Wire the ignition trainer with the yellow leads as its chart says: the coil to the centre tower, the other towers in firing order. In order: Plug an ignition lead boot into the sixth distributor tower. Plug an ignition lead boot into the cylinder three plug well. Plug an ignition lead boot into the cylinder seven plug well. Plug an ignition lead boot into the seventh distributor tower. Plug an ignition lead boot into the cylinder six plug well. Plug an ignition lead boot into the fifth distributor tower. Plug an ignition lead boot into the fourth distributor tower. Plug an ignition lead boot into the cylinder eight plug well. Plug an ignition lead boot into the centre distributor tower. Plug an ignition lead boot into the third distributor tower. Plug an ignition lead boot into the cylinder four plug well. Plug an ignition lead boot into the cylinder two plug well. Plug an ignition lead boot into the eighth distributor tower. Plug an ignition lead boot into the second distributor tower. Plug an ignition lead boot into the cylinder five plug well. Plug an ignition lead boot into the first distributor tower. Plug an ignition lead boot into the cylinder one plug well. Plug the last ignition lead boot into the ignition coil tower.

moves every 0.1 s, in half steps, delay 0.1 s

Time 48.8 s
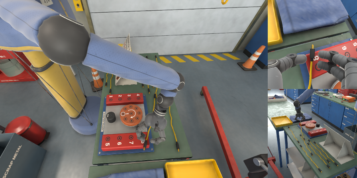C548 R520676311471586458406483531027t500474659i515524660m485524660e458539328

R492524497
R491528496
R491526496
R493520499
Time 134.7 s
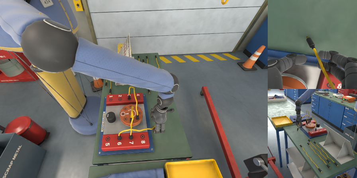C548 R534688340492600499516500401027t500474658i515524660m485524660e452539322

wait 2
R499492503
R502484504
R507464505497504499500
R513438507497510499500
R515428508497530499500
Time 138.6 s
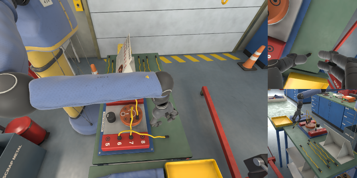C548 R545670334522597501592479534027t500475658i515524660m485525660e424563304

R509536473518604491500e495544512
R510540475518600491500e496544513
R509542478517592489500e497548515
R506544481512570492500e498544517
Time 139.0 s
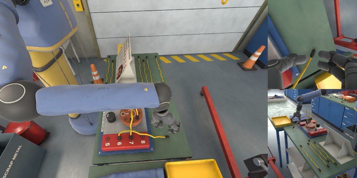C548 R548678327526597495586475456027t500475658i515524660m485525660e422573306

R506542486508546494500e502534517
R504528494503522496500
R500514500
hold
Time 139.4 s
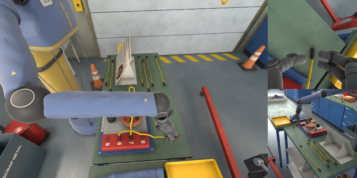C548 R550688324527596492562477425027t500475658i515524660m485525660e422579309

hold
hold
hold
R501506502
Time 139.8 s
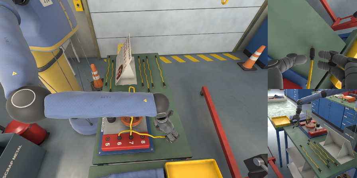C548 R550688323527596492562476425027t500475658i515524660m485525660e422580309

R502516499
R504524498
R504528495
R503524496
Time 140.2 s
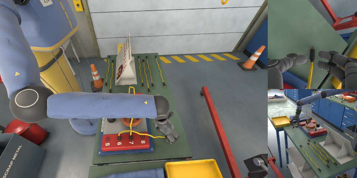C548 R551692323527596492562476425027t500475658i515524660m485525660e423582310

R502518499
hold
hold
hold
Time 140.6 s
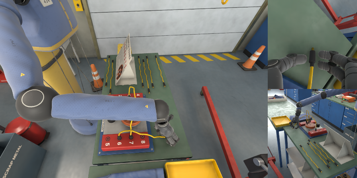C548 R551697322527596492562476425027t500475658i515524660m485525660e424584312

hold
Rt500504500i500496500m500496500
Rt500505500i500495500m500495500
Ri500495500
Rt500503500i500495500m500495500
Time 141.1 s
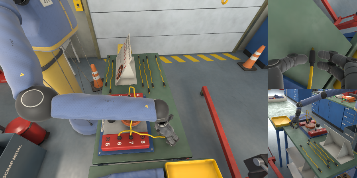C548 R551697322527596492562476425022t500477658i515521660m485522660e424584312

Rt500503500i500495500m500495500
Ri500495500m500495500
Rt500503500i500495500m500495500
Rt500501500i500499500m500495500
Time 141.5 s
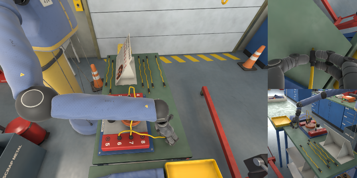C548 R551697322527596492562476425013t500481659i515516660m485516660e424584312

Rt500499500m500495500
R497498504t500503498i500497498m500498499
R497496504t500510494i500491495m500494496
R499488503t500514492i500489494m500492494
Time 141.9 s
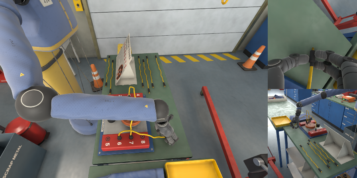C548 R551697322527596492562476425011t500480659i515515660m485513660e424584312

R497476504i500489494
R494454510499500503500t500512494i500488494m500491495
R489432522497500508500e517472498
R477416548495496516500t500512494i500487493m500490495e537460506
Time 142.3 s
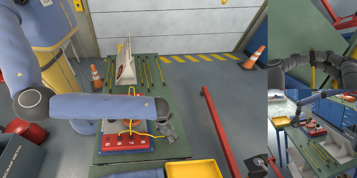C548 R551692323527596491562476425008t500483657i515515660m485512659e423582311

R468414564490494523500t500514492i500485492m500489494
R472430559490494523500t500515491i500484491m500488493
R477452548492494520500t500516491i500483491m500487493
R480464540491496518500i500483490e549478529
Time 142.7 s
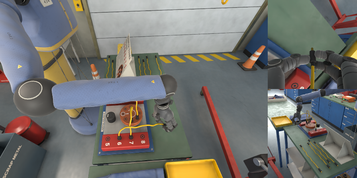C548 R545676334515598486567480429008t500483658i515515661m485512659e430574312

R483464540492496515500e556450525
R482462543493494517500e561420523
R479460542491494518500e565402525
R478462545489494517500e567400533
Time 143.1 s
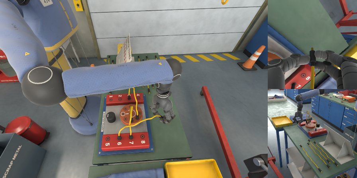C548 R541669342505598481572483433007t500483658i515515661m485512659e440563316

R478462545490494516500e567408542
R477464543491496518500e567414551
R473464548488494520500e571410564
R464462557485494523500e580402585
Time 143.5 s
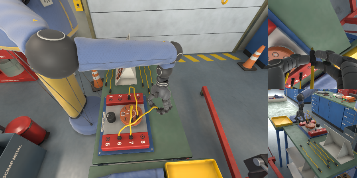C548 R536662351495596474577487438007t500484658i515515661m485512659e453542323

R457458565482494527500e584394607
R447474550480494526500e576422609
R436500524479494524500e557462590
R434526494485494519500e528494546
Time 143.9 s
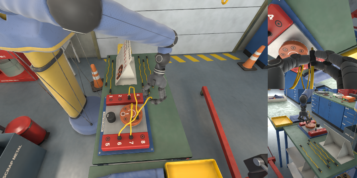C548 R527655362481590461582493443007t500484658i515515661m485512659e468521342

R435546470492494511500e502528499
R447544462497494504500
R457538468498492501500t500514492m500489494
R468530482498494501500t500511495i500486492m500492496
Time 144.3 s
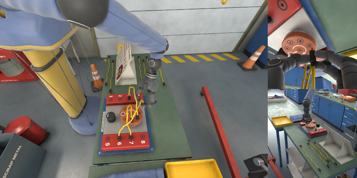C548 R514663357476586454585496448007t500484658i515515661m485511659e469522343

R486510494t500511494i500485491
R495502498500498500500t500511495i500486492
hold
hold
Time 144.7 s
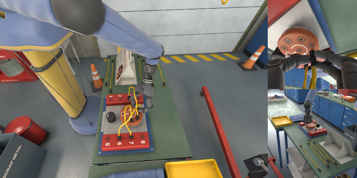C548 R510668354477585453587496451007t500483658i515515661m485512660e468525341

hold
hold
R498500505496500500500e505518506
R498504505493500499500
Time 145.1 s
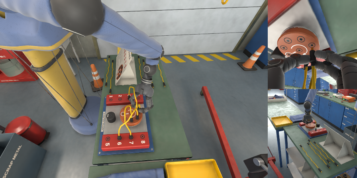C548 R510668354477585453587496451007t500483658i515515661m485512660e468525340

R498510505493500499500
R499512503e506528508
R499510503497500499500e501528502
R498508501
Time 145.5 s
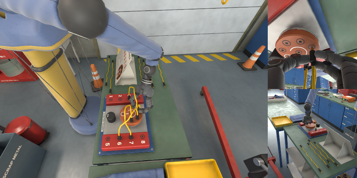C548 R510671354478583450587494451007t500483658i515515661m485512660e469529342

R496508502
R496510502t500512494i500484490m500491495
Rt500514493i500483489m500489494
Rt500515492i500482488m500488493
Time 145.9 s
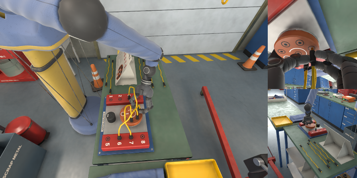C548 R510672354478583449587493451007t500483658i515515661m485512659e469530342

hold
hold
R498502501499500498500i500482488
R500506500e495518496
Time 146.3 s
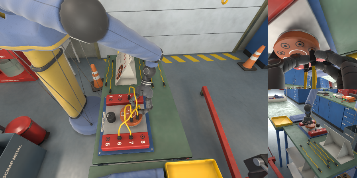C548 R510673354478583449587494451007t500483658i515515661m485511659e469531342

R500506500499500498500
hold
hold
R500510500
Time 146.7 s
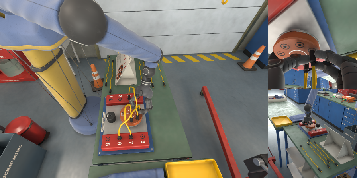C548 R510674354479583449587493452007t500483658i515515660m485511659e469533342

R500518500
R500522500t500517490i500484491
R500526500
R503520501
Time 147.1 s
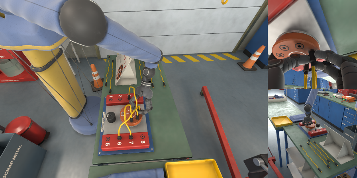C548 R510675354479583449587493451007t500483657i515515660m485510658e469534342

hold
R502518504
R500518504
R498518501
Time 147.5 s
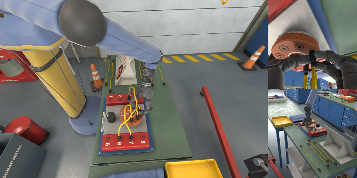C548 R509675354479584449587493452007t500483657i515515659m485510658e469535342

R500516500
R500506500
R501496502
R501494502
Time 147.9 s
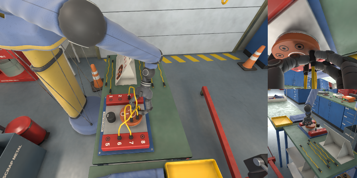C548 R509675354479584450587493452007t500483657i515515660m485510658e468534341

R501494502497500499500
hold
hold
Rt500509495i500492496m500494497
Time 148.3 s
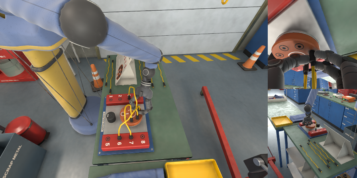C548 R510675354479583449587493452007t500483658i515514660m485510659e468534341

Rt500499500i500499500m500499500
Rt500498500i500501500m500501500
R501496502t500497500i500503500m500503500
Rt500497500i500505500m500504499
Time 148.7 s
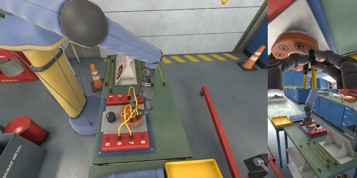C548 R510675354479583449587492452009t500481658i515514661m485511659e468534341

Rt500492501i500509500m500511500
Rt500491502i500508500m500512501
Rt500495500m500509501
Rt500500499
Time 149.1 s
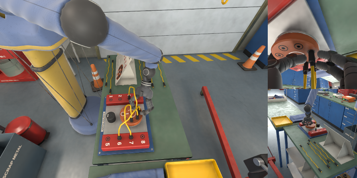C548 R510675354479583449587492452027t500473659i515523661m485522660e469534342

Rt500502499
Rt500502500
hold
R500494504
R504488512500498500500
R513474525500494500500e515484521
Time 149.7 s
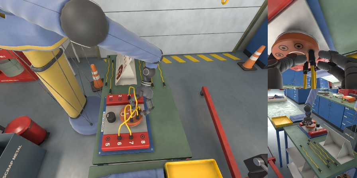C548 R510674354479583449587492452027t500474658i515524661m485524660e469534342

R528458542500490500500e524464537
R543446557501484502500
R550442571501478506500e541444576
R544452576504464516500e546436593
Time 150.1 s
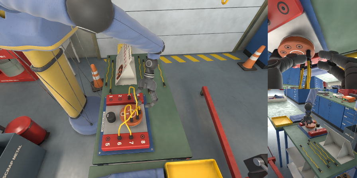C548 R518666364483583447592494461027t500474658i515524661m485524660e473527348

R536466574506444529500e538460582
R521486563507428539500e529482569
R513500556508418546500
R510508555509414547500
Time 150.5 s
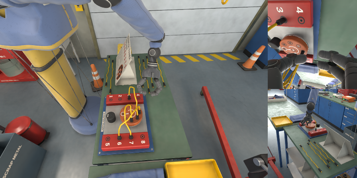C548 R525660379489582445598518507027t500474658i515524661m485524660e481516367

R510508555509412547500e519494553
R510512558509414547500e518492556
R508514554507418544500e512508537
R505518554509420543500e509508531
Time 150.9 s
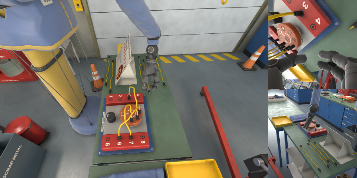C548 R528663391495583444561546564027t500474658i515524661m485524660e485513379

R505522554509416543500
R508524554508412546500
R507528553508412546500
R507532553508410546500e509498545
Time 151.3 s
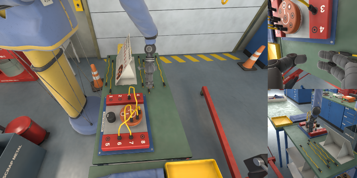C548 R530669403501586448491552585027t500474658i515524661m485524660e488513388

R504530547508412546500e510496549
R504530547507412544500
R504532543506414542500
R503534537505416540500
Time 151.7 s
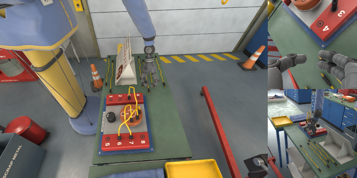C548 R532677413504589454425533557027t500474658i515524661m485524660e490513398

R505538536504418538500e505530518
R503542532505424536500e505546504
R504544525505442527500e503550496
R501542515503464514500e502554490
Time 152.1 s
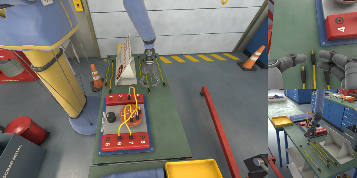C548 R533686420503591460400505503027t500474658i515524661m485524660e491518404

R497528508501484506500e502550483
R500514504e499536485
R496506502e502526490
hold
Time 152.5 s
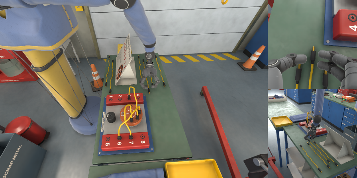C548 R533693422503592461400500492027t500474658i515524661m485524660e491527402

hold
hold
R497518504t500504500i500495499m500496500e499534494
R496536505500502500500t500505500i500494499m500495500e495560482
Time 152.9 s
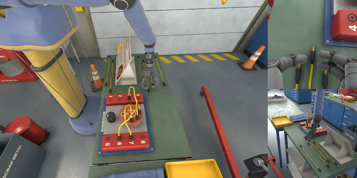C548 R533693422503592461400500492027t500474658i515524661m485524660e491528401

R495536503500504500500e494566480
R497522504t500503500i500495500m500495500e495542491
R496510502499500498500t500503500i500495500m500495500e497526495
R497502504t500503500i500495500e499516498
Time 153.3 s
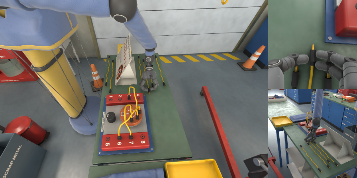C548 R533700422502592461400500494016t500479659i515518660m485518659e490538397

Rt500503500i500495500m500496501e500508504
Rt500504500i500495500m500497502
Rt500499500i500501500m500497502
Rt500502498i500497498m500499500
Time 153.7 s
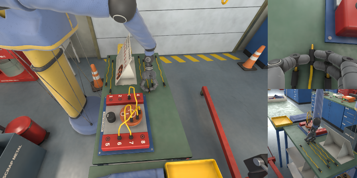C548 R532700422503592461400500494009t500482659i515514661m485514659e490539397

R498500501t500509494i500492495m500494497
R498494501t500516490i500487493m500489494e498512492
R497480499500502500500t500518489i500485492m500488493e495506478
R492456493508506494500t500515491i500487493m500489494e488488432
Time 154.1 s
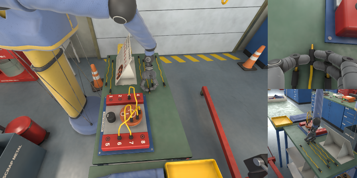C548 R533699422503592461400500494009t500482658i515514660m485513659e490539396

R486436487517512489500t500513493i500488494m500491496
R474432480524520485500t500514492i500487494m500490495
R468432478529524483500t500515491i500486493m500488494
R466438482532524484500t500517489i500484491m500487492
